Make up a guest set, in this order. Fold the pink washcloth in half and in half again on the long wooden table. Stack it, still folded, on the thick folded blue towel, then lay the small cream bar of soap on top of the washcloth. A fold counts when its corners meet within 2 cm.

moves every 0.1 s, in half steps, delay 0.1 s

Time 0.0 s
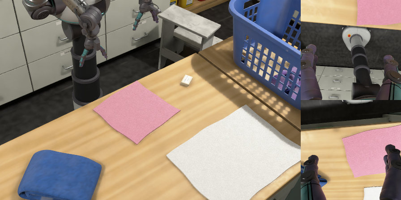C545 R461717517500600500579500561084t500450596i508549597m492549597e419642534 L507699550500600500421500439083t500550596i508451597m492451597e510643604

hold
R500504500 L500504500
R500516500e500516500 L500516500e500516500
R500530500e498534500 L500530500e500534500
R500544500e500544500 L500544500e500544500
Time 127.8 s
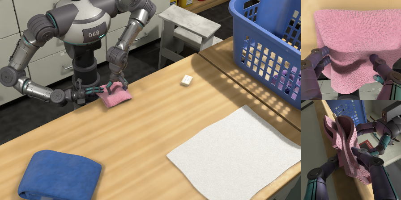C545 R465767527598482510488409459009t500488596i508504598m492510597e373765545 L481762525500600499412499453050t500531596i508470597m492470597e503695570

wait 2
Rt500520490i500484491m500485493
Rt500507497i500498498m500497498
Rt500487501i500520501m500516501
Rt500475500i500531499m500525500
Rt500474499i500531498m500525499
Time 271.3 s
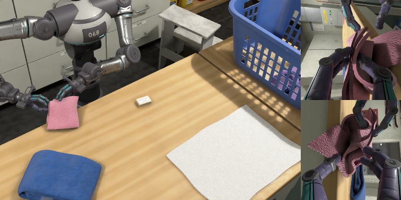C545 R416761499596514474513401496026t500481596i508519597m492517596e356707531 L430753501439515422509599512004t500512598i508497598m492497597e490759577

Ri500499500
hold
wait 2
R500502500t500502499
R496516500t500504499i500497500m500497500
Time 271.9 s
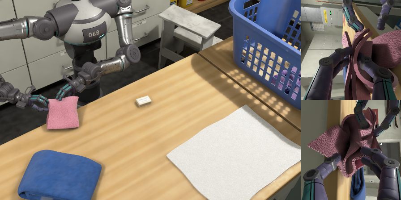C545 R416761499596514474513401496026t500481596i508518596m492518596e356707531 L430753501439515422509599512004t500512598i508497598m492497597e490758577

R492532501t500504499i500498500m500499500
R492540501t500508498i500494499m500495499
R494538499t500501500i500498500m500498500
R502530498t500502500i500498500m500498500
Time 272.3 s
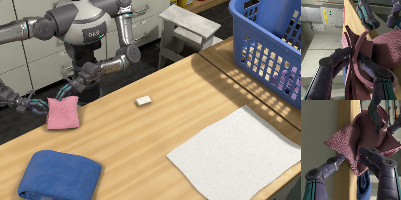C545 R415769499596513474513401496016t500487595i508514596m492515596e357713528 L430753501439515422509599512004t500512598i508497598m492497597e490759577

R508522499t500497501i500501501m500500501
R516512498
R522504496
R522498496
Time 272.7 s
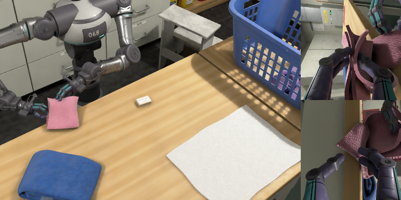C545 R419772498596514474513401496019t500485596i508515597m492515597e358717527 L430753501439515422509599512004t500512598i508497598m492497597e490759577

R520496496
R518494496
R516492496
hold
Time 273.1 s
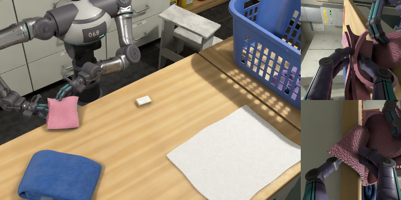C545 R422771497596514474513401496019t500485596i508515597m492515597e358717527 L430753501439515422509599512004t500512598i508497598m492497597e490759577

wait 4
R500500500
hold
hold
Rt500503500i500496500m500496500
Rt500504500i500494500m500495500
Rt500505500m500495500
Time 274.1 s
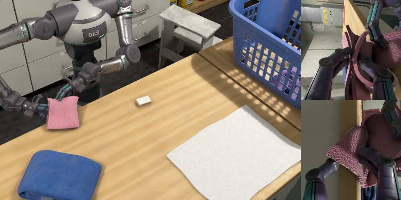C545 R422771497596514474513401496016t500486596i508513597m492513597e358717527 L430753501439515422509599512004t500512598i508497598m492497597e490759577

Rt500504500i500494500m500494500
Rt500505500i500494500m500494500
Rt500505500i500494499m500494499
Rt500505500i500494499m500493499
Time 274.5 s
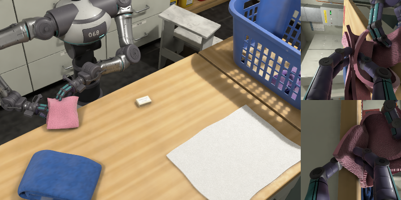C545 R422771497596514474513401496006t500491596i508507597m492509598e358717527 L430753501439515422509599512004t500512598i508497598m492497597e490759577

Rt500506500i500494500m500492499
Rt500507499i500494499
Rt500503499i500492499m500496498
Rt500509496i500493497m500490496
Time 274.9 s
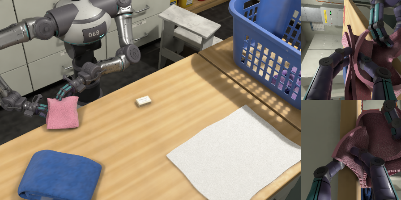C545 R422770497596513474513401496004t500492598i508505598m492509599e358717527 L430753501439515422509599512004t500512598i508497598m492497597e490759577

Rt500515492i500488494m500485493
Rt500521488i500485491m500481491
Ri500485491m500481491
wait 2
R502494500 L500504502
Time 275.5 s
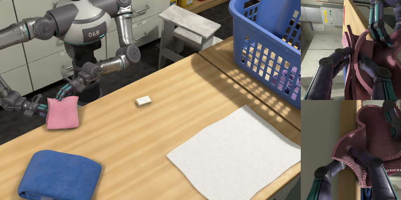C545 R422770497596513474513401497001t500493597i508503598m492508598e358717527 L430753501439515422509599512004t500512598i508497598m492497597e490759577

R502486500 L498508502
R502484502 L496508502
R502486502 L494508505
R504488504 L496508504
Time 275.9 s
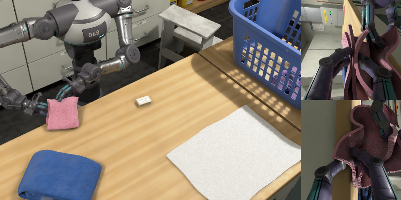C545 R422767497596514474513401496000t500494597i508503598m492505598e358715527 L429755502439515422509599512004t500512598i508497598m492497597e490760577

R505490506 L496506502
R507492507 L496506502
R507494507 L496508502
R505496506
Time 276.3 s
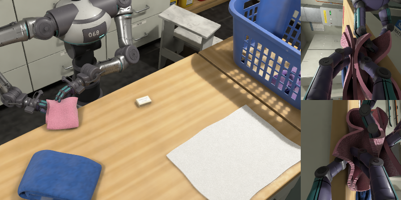C545 R424766498596514474513401496000t500494597i508503598m492504597e357714528 L429756502439515422509599512004t500512598i508496598m492497597e489760578

hold
hold
hold
R506480499 L506482499
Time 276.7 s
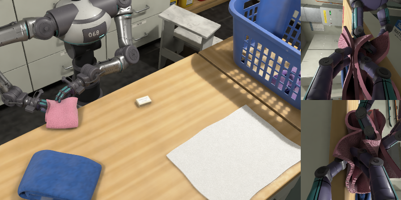C545 R424766499596513474513401496000t500494597i508503598m492504597e357714528 L429756502439515422509599512004t500512598i508496598m492497597e489760578

R512460499 L512464499
R516454498 L516458498
R518460498 L520464498
R522466496 L524470497
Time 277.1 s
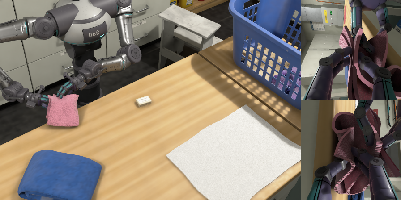C545 R427757498596514474513401496000t500494597i508503598m492503597e356709530 L432748502439515422509599512004t500512598i508496598m492497597e492757576

R524470495 L526474495
R526474495 L528478495
R528478495 L528482495
R528484497 L524492497
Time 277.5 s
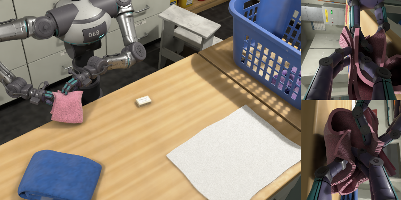C545 R432752497596514474513401496000t500494597i508503598m492503597e356709531 L437744501439515422509599512004t500512598i508496599m492497597e497754575

R526492499 L520504502
R516508502 L510518503
R508522503 L502528502
R504528502 L498532502
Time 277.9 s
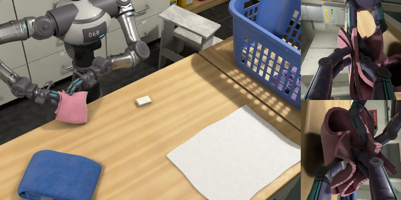C545 R435754497596513474513401496000t500494597i508503598m492503597e357712529 L441746501439515422509599512004t500512598i508495599m492498596e500754577

R502528502 L496530502
R498528504 L492528503
R496526502 L488528503
R490522503 L484524504
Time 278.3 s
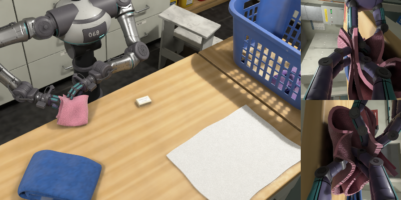C545 R435760498596513474513401496000t500494597i508503598m492503597e358716527 L440753502439515422509599512004t500512598i508495599m492498596e499757578

R484516502 L478518502
R480514502 L474514503
R478512502 L474512503
R478510502 L474512503
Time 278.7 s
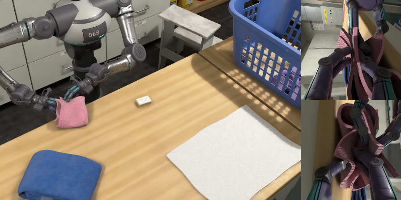C545 R430763498596513474513401496000t500494597i508503598m492503597e358716527 L435755502439515422509599512004t500512598i508495599m492498596e495759579

R480510502 L474512503
R480508502 L476510503
R480506502 L476508503
R480506502 L476508503
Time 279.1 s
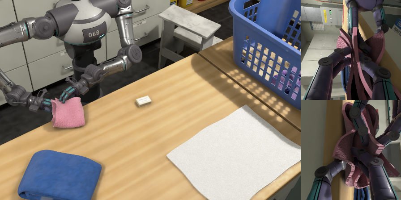C545 R426765499596513474513401496000t500494597i508503598m492504597e357715528 L431757502439515422509599512004t500512598i508495599m492498596e491761579

R480506502 L478508502
R488504501 L484504502
hold
hold
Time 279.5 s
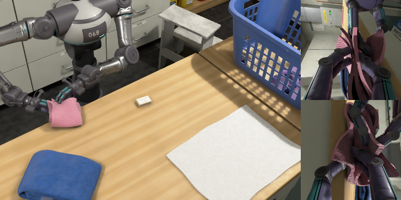C545 R424766499596513474513401497000t500495597i508503598m492504598e357714528 L429758502439515422509599512004t500512598i508496599m492498596e489761579

hold
L496500498
L493500495
L491500495
L493500495
hold
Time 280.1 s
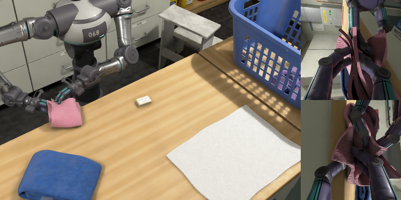C545 R424766499596513474513401497000t500495596i508503598m492504598e357714528 L428757501439515422509599512004t500512598i508496599m492498596e488761578

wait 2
L496500500t500480490i500516492m500510495
L496498500t500490495i500505496m500500498
Lt500502498i500492498m500489500
L496498500t500506498i500488498m500486500
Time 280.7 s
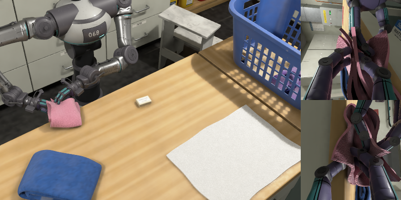C545 R424766499596513474513401497000t500495596i508503598m492504598e357714528 L428757501439515422509599512006t500512597i508494598m492495596e488760578

L498498500t500507499i500488499m500487501
L500496500i500491499m500492500
L500496502t500502500i500496500m500497500
R498500500 L500496502i500499500
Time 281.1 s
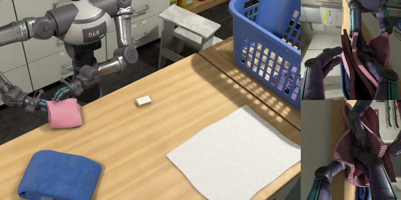C545 R424766499596513474513401496000t500495596i508503598m492504598e357714528 L428757501439515422509599512025t500519596i508482596m492482597e488760578

L500496500i500501500m500501500
L500496500
L499498506
L499500512
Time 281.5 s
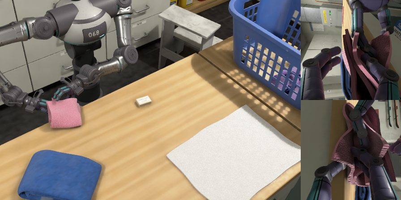C545 R424766499596513474513401496000t500495596i508503598m492504598e357714528 L428756501439515422509599512025t500519596i508482597m492483597e488761578

L500500514
L500502514
L500500514
L502500514
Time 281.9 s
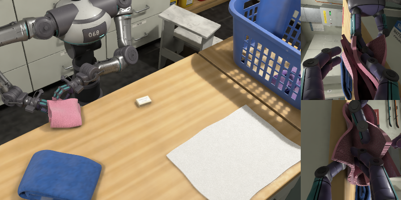C545 R424766499596513474513401496000t500495596i508503598m492504598e357714528 L427756504439515422509599512025t500519596i508482597m492483597e488763580

L501500512
L503500512
L503498514
L503498514
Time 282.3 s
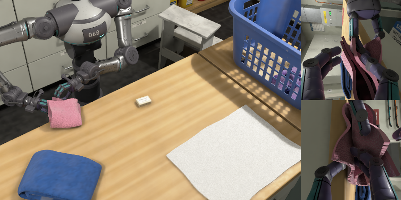C545 R424766499596513474513401496000t500495596i508503598m492504598e357714528 L428756507439515422509599512025t500519596i508482597m492483597e489764582

hold
L500500504
hold
hold
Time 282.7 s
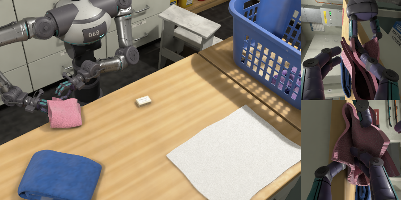C545 R424766499596513474513401496000t500495596i508503598m492504598e357714528 L428756509439515422509599512025t500519596i508482597m492483597e489765583

L503488506
L505476510
L502474502
L495480492
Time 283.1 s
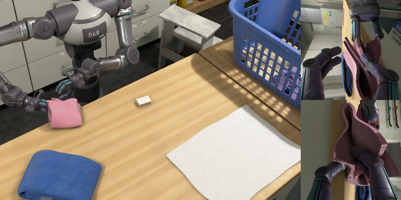C545 R424766499596513474513401496000t500495596i508503598m492504598e357714528 L429753510439515422509599512025t500519596i508482597m492483597e490764582

L491492487
L490500485
L493506487
L495510490
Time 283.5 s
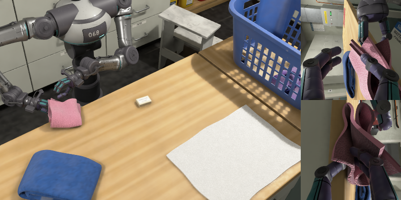C545 R424766499596513474513401496000t500495596i508503598m492504598e357714528 L427752507439515422509599512025t500519596i508482597m492483597e488763580

L495510492
L495508490
L497506490
L499504490
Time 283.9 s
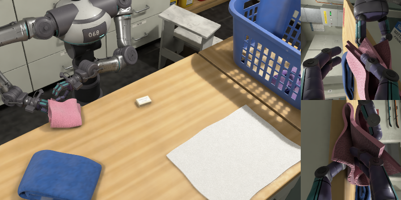C545 R424766499596513474513401496000t500495596i508503598m492504598e357714528 L426754505439515422509599512025t500519596i508482597m492483597e487762579

L501502490
L501498490
L499498488
L499498488
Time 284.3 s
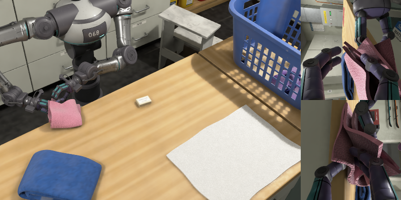C545 R424766499596513474513401496000t500495596i508503598m492504598e357714528 L426754503439515422509599512024t500518596i508482597m492483597e486760578

L501498488t500499500
L501498488
L499498488
L499498490
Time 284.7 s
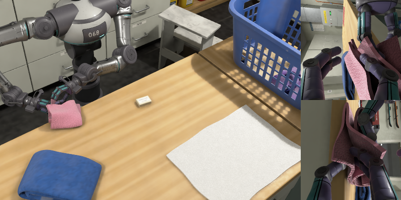C545 R424766499596513474513401496000t500495596i508503598m492504598e357714528 L426754500439515422509599512023t500517596i508482597m492483597e486759576

L499498494t500501500
hold
hold
hold
R500502500 L504502504
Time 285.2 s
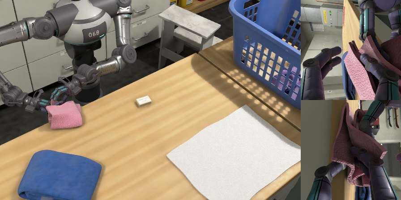C545 R424766499596513474513401496000t500495596i508503598m492504598e357714528 L426754499439515422509599512024t500518596i508482597m492483597e486758575

R500504500 L509506507
R500504500 L507508507
R500504500 L504508502
L502508498
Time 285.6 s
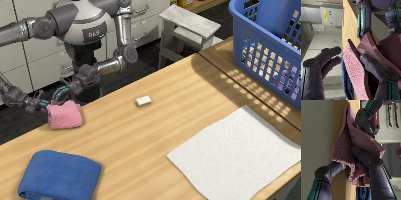C545 R424766499596513474513401496000t500495596i508503598m492505598e357715528 L427755500439515422509599512024t500518596i508482597m492483597e487759576

L501508494
L499506492
L499502492
L499502492
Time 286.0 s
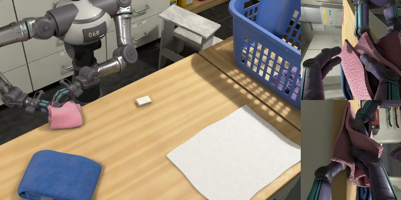C545 R424767499596513474513401496000t500495596i508503598m492505598e357715528 L427756498439515422509599512024t500518596i508482597m492483597e487758575

L497500490
L497500490t500500501
L497500490t500501501
L497500490
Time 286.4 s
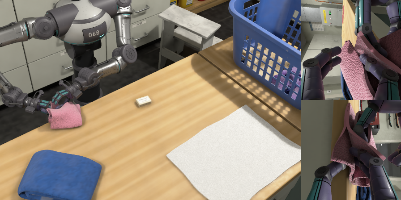C545 R424766499596513474513401496000t500495596i508503598m492505598e357715528 L427757496439515422509599512023t500517596i508482597m492483597e486756574

L497498490
L497498490
L497496490
hold
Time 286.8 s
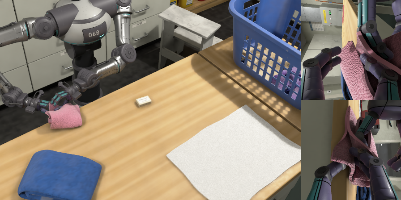C545 R424766499596513474513401496000t500495596i508503598m492505598e357715528 L426756494439515422509599512024t500518596i508482597m492483597e485755572

Lt500501500
L500500500
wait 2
L503502506
L505502511
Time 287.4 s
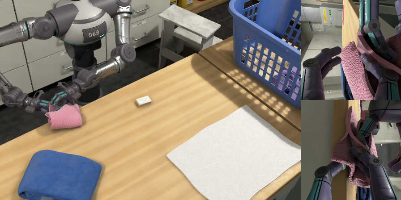C545 R424766499596513474513401496000t500495596i508503598m492505598e357715528 L426756495439515422509599512024t500518596i508482597m492483597e485755572

L505502513
L505502511
L505502511
L505502511
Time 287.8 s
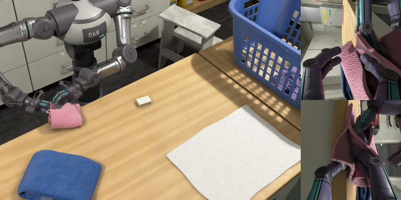C545 R424766499596513474513401496000t500495596i508503598m492505598e357715528 L427757497439515422509599512024t500518596i508482597m492483597e487757575

L505502510
L505500510
L507496507
L507492507
